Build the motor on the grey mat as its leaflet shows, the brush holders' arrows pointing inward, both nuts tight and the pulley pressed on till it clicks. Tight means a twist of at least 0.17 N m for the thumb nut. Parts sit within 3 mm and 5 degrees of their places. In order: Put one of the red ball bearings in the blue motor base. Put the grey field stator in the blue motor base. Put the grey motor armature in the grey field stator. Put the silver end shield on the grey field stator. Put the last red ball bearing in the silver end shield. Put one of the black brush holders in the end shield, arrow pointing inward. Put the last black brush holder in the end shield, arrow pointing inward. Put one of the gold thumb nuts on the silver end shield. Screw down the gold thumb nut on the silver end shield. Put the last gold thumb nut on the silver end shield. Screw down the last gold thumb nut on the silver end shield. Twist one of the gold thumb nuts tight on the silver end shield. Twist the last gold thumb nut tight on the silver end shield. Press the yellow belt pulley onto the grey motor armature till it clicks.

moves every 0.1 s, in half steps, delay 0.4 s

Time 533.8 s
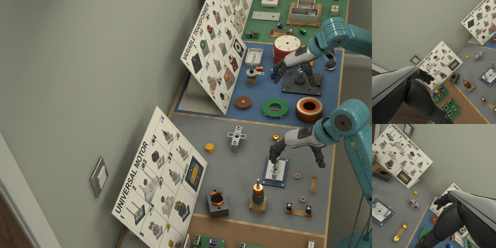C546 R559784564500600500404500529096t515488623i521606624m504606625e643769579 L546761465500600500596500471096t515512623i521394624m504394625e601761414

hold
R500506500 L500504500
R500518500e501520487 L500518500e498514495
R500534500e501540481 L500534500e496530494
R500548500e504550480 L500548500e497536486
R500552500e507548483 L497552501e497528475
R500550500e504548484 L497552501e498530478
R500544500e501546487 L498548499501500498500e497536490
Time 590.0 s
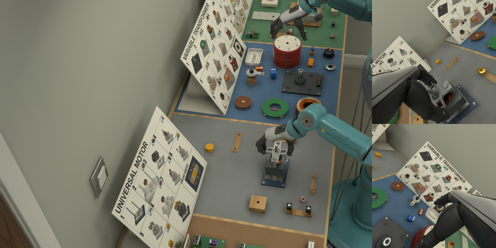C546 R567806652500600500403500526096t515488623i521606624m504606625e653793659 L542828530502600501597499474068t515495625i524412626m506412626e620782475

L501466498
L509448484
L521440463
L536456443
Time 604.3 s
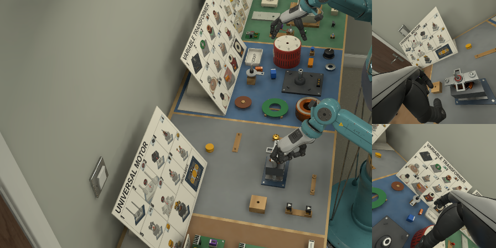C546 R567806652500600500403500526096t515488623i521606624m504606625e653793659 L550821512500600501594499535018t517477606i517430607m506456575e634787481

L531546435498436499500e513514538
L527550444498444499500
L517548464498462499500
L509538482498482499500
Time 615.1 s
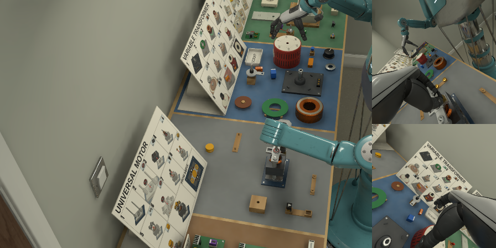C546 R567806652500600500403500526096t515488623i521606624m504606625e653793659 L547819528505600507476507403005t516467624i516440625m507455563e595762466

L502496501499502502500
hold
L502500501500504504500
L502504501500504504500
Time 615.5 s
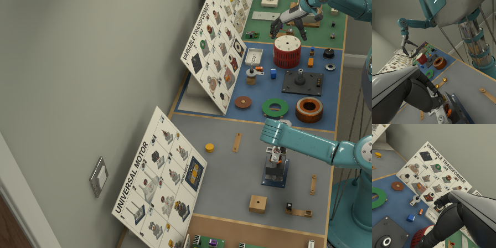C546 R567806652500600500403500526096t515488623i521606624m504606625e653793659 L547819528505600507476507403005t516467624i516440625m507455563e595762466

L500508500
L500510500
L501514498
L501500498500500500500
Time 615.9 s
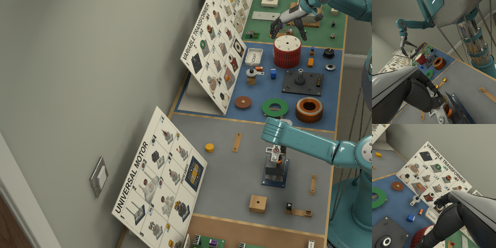C546 R567806652500600500403500526096t515488623i521606624m504606625e653793659 L548819528502600506473507404005t516467624i516440625m507455563e596762466

L503496499
Lt501488496i502512496
hold
hold
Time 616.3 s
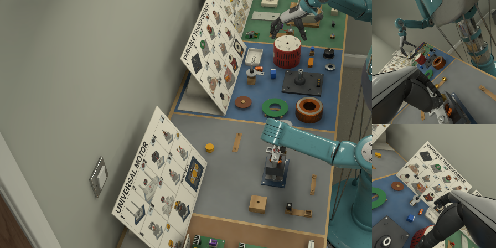C546 R567806652500600500403500526096t515488623i521606624m504606625e653793659 L547820528502600506473507404004t516467624i516440625m507455563e596763466

hold
L500492500
L500486500
L500488500
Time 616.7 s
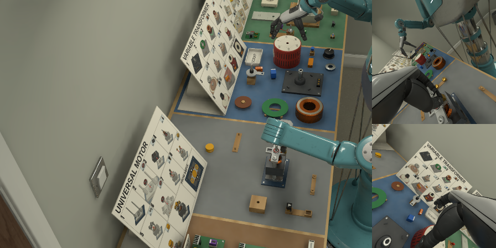C546 R567806652500600500403500526096t515488623i521606624m504606625e653793659 L548819528502600506473507404005t516468624i516440625m507455563e596762465

hold
hold
hold
hold
L500500500501500503500
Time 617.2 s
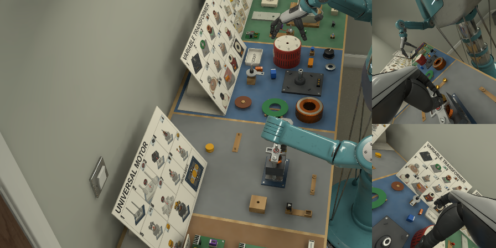C546 R567806652500600500403500526096t515488623i521606624m504606625e653793659 L548817528502600506473507404005t516468624i516440625m507455563e596761465

L500502500501502507500
L501504498503502510500
L501504498502502512500
L503504499501502509500
L501508498502500505500
L500510500
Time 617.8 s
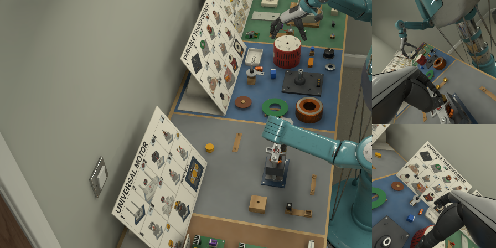C546 R567806652500600500403500526096t515488623i521606624m504606625e653793659 L548817528499600507472507404005t516468624i516440625m507455563e596761464

L500512500
L500510500
L500512500
L500500500
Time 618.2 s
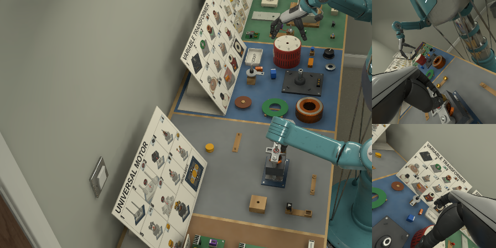C546 R567806652500600500403500526096t515488623i521606624m504606625e653793659 L547818527493599508471506404005t516468624i516440625m507455563e598761463

hold
hold
hold
hold
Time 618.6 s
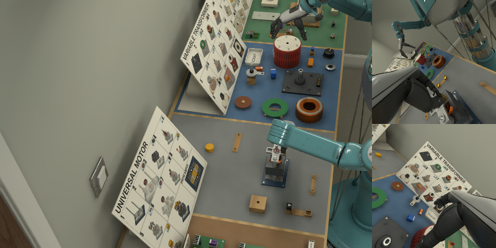C546 R567806652500600500403500526096t515488623i521606624m504606625e653793659 L547820528493599509471506404004t516467624i516440625m507455563e599762463

hold
L500492500
L500484500
L500486500
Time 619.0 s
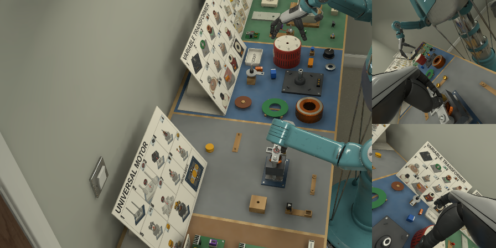C546 R567806652500600500403500526096t515488623i521606624m504606625e653793659 L547820527493599509471506404005t516467624i516439625m507455563e599762463

hold
L500498500
hold
hold
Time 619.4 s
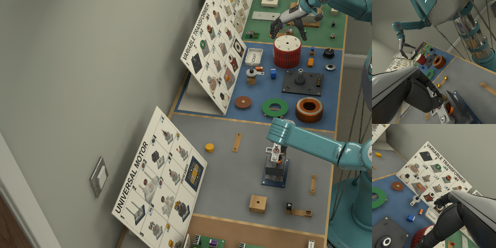C546 R567806652500600500403500526096t515488623i521606624m504606625e653793659 L548818527493599509471506404005t516467624i516439625m507455563e599761463

hold
L501502498
L499506497502502501500t500488497i502514495
L499508497504502502500
L500510500
L500510500
L500512500
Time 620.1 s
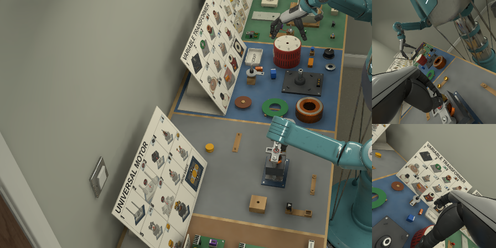C546 R567806652500600500403500526096t515488623i521606624m504606625e653793659 L548817527493599509471506404005t516467624i516439625m507455563e599761462

L500512500
L500500500
hold
hold
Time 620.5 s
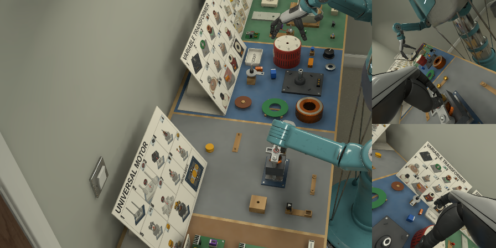C546 R567806652500600500403500526096t515488623i521606624m504606625e653793659 L547819527493599510470508405005t515468624i516440625m507455563e599761463

hold
hold
hold
L500492500
